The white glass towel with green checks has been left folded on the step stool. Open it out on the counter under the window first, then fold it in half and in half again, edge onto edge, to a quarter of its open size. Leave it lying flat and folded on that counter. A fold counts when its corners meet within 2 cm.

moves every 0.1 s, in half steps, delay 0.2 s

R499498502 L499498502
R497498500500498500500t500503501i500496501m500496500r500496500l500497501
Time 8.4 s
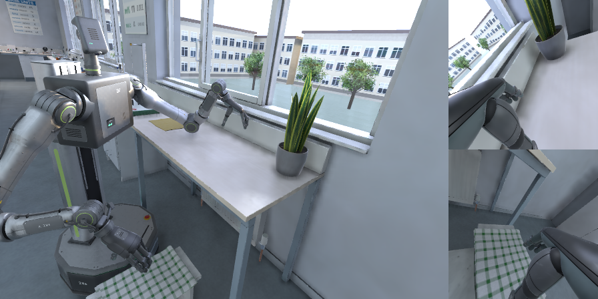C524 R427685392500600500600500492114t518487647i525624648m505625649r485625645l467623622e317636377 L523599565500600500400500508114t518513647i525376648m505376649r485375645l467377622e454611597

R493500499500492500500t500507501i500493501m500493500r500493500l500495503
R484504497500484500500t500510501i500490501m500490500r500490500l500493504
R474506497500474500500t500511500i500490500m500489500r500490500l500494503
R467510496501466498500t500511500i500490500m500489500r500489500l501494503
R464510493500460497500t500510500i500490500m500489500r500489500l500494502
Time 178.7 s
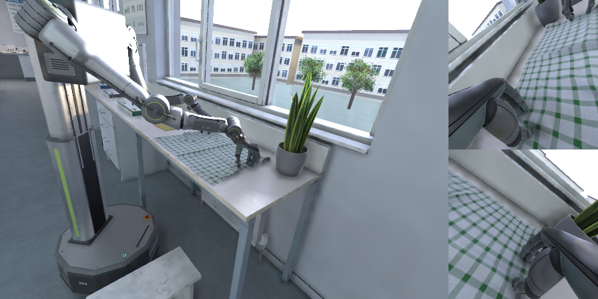C524 R536627495501600501581499558044t518525648i525586649m505587649r485588645l467590630e435555459 L477628606501600500400501508029t518469648i525422649m505423649r485423645l467421630e368586625

Rt501500501 Lt500494500i500505500m500505500r500505500l500506500
Lt500494500i500505500m500505500r500505500l500506500
Lt500493500i500505500m500505500r500505500l500506500
Lt500493500i500505500m500506500r500505500l500506500
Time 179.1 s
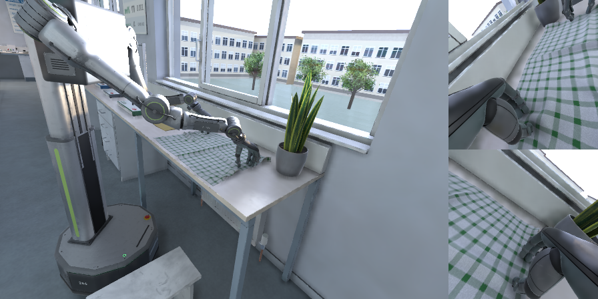C524 R536627495501600501581499558044t518524648i525586649m505587649r485588645l467590630e435555459 L477628606501600500400501508020t518466648i525428649m505429649r485429645l467428630e368586625

Lt500492499i500505500m500506500r500505500l500506500
Lt500491499i500506500m500506500r500505500l500506500
Lt500491499i500506500m500506499r500505500
Rt500500499 Li500506499m500506499r500505500
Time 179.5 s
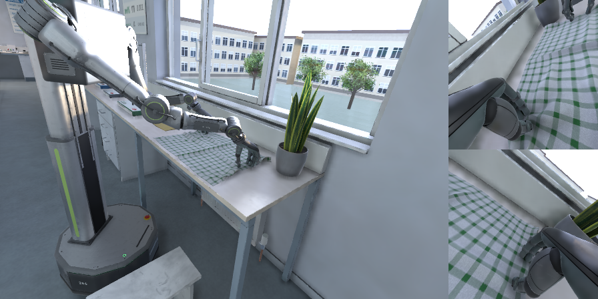C524 R536627495501600501581499558044t518525649i525586649m505587649r485588645l467590630e436555459 L477628606501600500400501508008t518460649i525433649m505436650r485435645l467436630e368586625

Rt499500499 Lt500494500i500507499r500504500
Lt501493499
Lt502483494i499509497m501505497
Lt504467486i498517493m501511495
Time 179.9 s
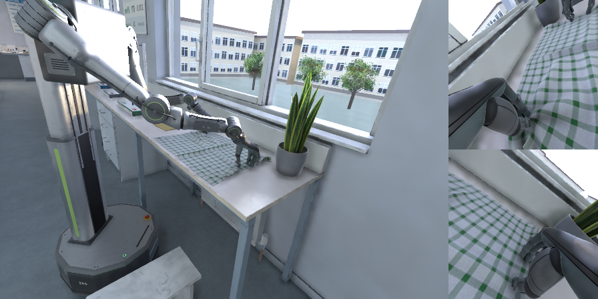C524 R536627495501600501581499558044t518525648i525586649m505587649r485588645l467590630e435555459 L477628606501600500400501508000t517455649i525439650m504440650r485441645l467440630e368586625

Lt506456477i497524489m502514493
Lt505460479i497521490
hold
hold
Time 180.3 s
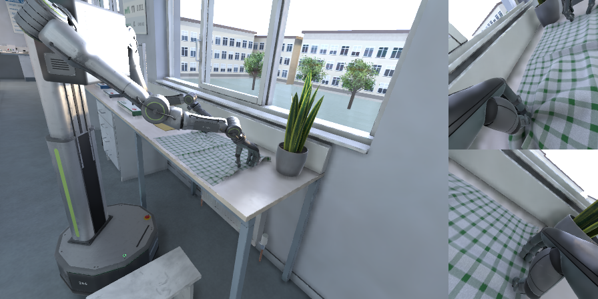C524 R536627495501600501581499558044t518525648i525586649m505587649r485588645l467590630e435555459 L477628606501600500400501508000t518449648i526442649m505440650r485442645l467440630e368586625

hold
hold
L497496500
L497490500
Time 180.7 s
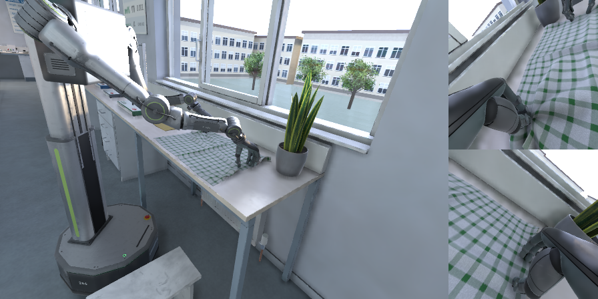C524 R536627495501600501581499558044t518525648i525586649m505587649r485588645l467590630e435555459 L477628606501600500400501508000t520451648i526441649m509442649r485442645l467440630e368586625

L499478502
L500466500
L502456501
L503454500
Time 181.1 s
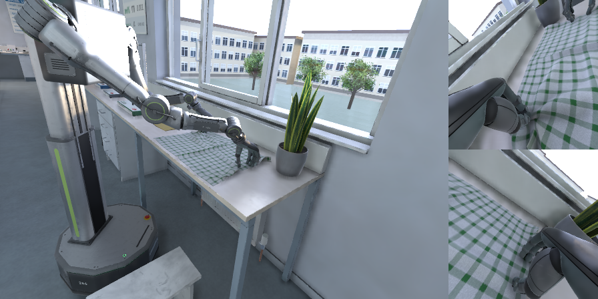C524 R536627495501600501581499558044t518525648i525586649m505587649r485588645l467590630e435555459 L477626606501600500400501508000t518448647i526440650m509444649r485442645l467440630e368586626

L502454501
Rm501499500 L503458500
L502466501
L500474500t499501500i499500499m496495500r500496500l500496500
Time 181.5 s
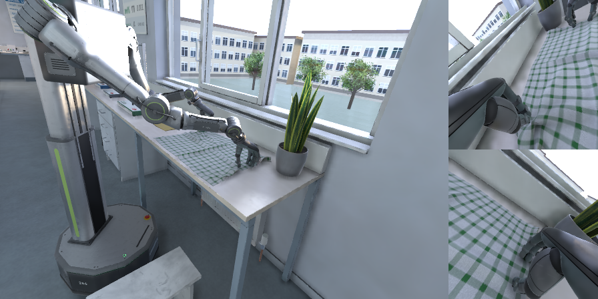C524 R536627495501600501581499558044t518525648i525586649m505587649r485588645l467590630e435555459 L478618606501600500400501508000t519449648i526440650m509444649r485442645l467440630e370584630

hold
Lt500487495i498508496m497500498
Rm499500500 L498496499t503471486i498518492m500506496
Lt503475489i498515494m500506497
